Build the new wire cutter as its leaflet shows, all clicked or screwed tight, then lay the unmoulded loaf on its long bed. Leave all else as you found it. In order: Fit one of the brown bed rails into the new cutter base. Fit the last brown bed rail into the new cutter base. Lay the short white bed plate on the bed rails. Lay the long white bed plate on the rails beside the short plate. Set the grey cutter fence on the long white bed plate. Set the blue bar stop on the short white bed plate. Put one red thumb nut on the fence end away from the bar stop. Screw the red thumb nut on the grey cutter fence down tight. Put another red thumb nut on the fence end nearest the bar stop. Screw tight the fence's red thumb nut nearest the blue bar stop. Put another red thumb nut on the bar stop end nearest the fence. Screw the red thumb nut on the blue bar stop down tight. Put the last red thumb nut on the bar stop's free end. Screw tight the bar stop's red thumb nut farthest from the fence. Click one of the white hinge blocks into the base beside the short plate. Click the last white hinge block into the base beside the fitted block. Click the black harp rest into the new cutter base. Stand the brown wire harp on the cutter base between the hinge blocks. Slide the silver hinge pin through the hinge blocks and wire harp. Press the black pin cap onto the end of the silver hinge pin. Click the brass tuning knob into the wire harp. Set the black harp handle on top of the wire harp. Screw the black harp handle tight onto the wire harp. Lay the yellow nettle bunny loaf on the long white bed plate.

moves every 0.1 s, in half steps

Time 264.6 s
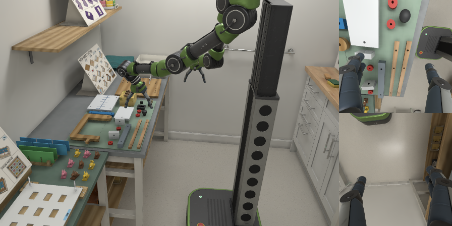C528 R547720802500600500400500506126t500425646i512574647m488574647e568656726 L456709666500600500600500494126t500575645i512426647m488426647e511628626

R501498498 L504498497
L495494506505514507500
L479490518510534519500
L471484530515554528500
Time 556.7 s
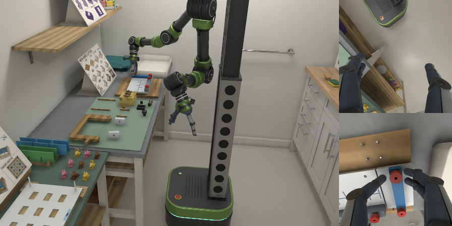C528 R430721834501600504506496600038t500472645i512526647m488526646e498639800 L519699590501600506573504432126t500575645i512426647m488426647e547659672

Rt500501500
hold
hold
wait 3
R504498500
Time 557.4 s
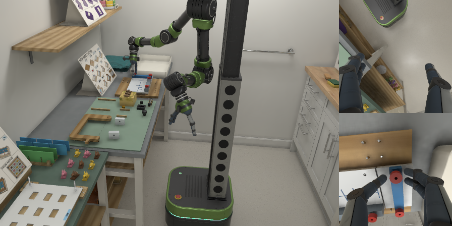C528 R430721834501600504504496600037t500473645i512526647m488526646e497639801 L519699590501600506573504432126t500575645i512426647m488426647e547659672

hold
hold
hold
R501494498502530501500
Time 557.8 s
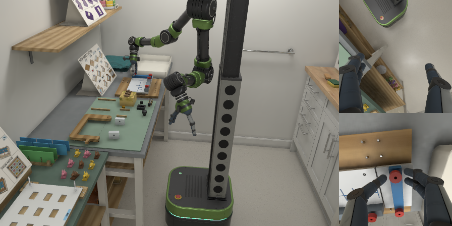C528 R431721834501600504504496600037t500473645i512526647m488526646e497639801 L519699590501600506573504432126t500575645i512426647m488426647e547659672

R498492499502554501500
R503492508496552503500
R506494519491530504500
R497498523
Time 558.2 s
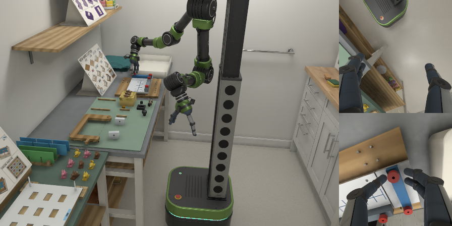C528 R431720836500600502529498596037t500472645i512526647m488526646e501642800 L519699590501600506573504432126t500575645i512426647m488426647e547659672

R485500524
R479498527
R483498532
R497498537
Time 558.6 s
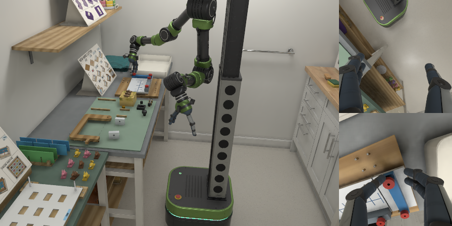C528 R428721840500600500530500596040t500470646i512526647m488526646e497636805 L518699590501600506573504432126t500575645i512426647m488426647e547659672

R510498537t500504499
R526498529t500505499
R536498521
R544498507
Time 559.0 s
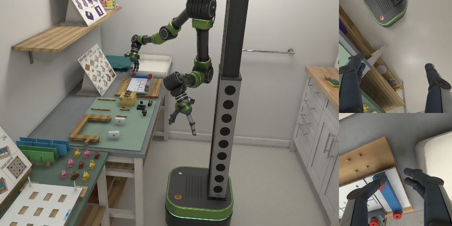C528 R430721845499600501530500595035t500475645i512526647m488526646e497634808 L518699590501600506573503432126t500575645i512426647m488426647e547659672

R547500493t500502500
R540500480
R532502469t500498501
R519500463t500497501
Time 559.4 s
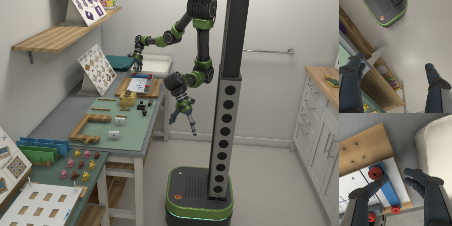C528 R437721843499600501530500595032t500477645i512526647m488526646e503641804 L519699590501600506573504432126t500575645i512426647m488426647e547659672

R508502459t500496501
R491502461t500494501
R478500468t500493501
R468500479t500492502
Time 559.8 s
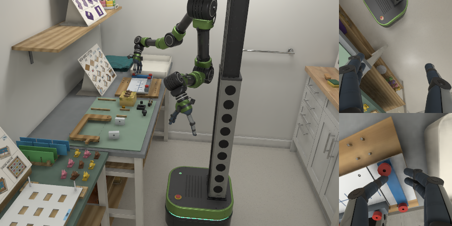C528 R436721837500600500529500596035t500474645i512526647m488526646e505644800 L519699590501600506573504432126t500575645i512426647m488426647e547659672

R464498488
R466496487505500498500t500496501
R476494481508496497500
R490498481508472497500t500501499
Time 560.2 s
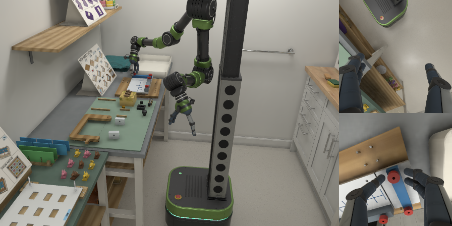C528 R430721834501600503528497596041t500469646i512526647m488526646e501642799 L518699590501600506573503432126t500575645i512426647m488426647e547659672

R500500487505448498500t500503499
R504500493503452499500t500503499
R502498496500470500500
hold
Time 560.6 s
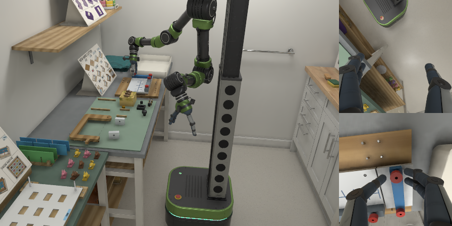C528 R430721833501600505504495600038t500472645i512526647m488526646e498640800 L519699590501600506573504432126t500575645i512426647m488426647e547659672

Rt500501500
hold
R503498499
Rt500505500i500495500m500496500
hold
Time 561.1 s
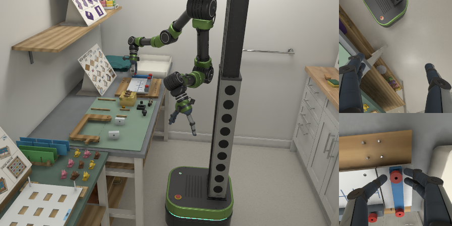C528 R430721834501600505504495600033t500474645i512524647m488525646e498639800 L519699590501600506573504432126t500575645i512426647m488426647e547659672

Rt500505500i500495500m500496500
Rt500505500i500495500m500496500
Rt500505500i500495500m500496500
Rt500505500i500495500m500496500
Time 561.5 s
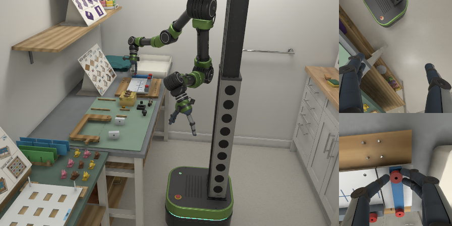C528 R430721834501600505504495600023t500480646i512518647m488520646e498639800 L519699590501600506573504432126t500575645i512426647m488426647e547659672

Rt500499500i500495500m500496500
Rt500499500i500499500m500496501
Rt500502499m500501500
Rt500509497i500495498m500497499
Rt500516494i500490496m500492496
Rt500518493i500486495m500488496
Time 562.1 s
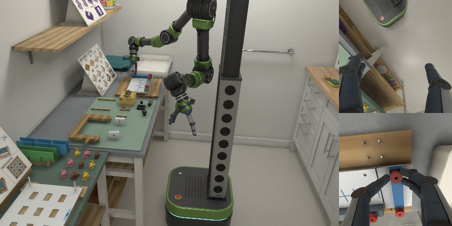C528 R430721833501600505504495600019t500481645i512517647m488518646e498639800 L519699590501600506573504432126t500575645i512426647m488426647e547659672

R502498501500518500500m500488496
R504498502500550500500
R504500502500580500500
R504500502500598500500
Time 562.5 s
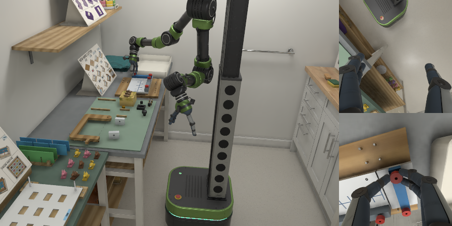C528 R430721834502600504526495597018t500482645i512516646m488517646e501642799 L518699590501600506573504432126t500575645i512426647m488426647e547659672

R502498501499604502500
R502498501499606502500
R504498502499606502500
R504498502499606502500
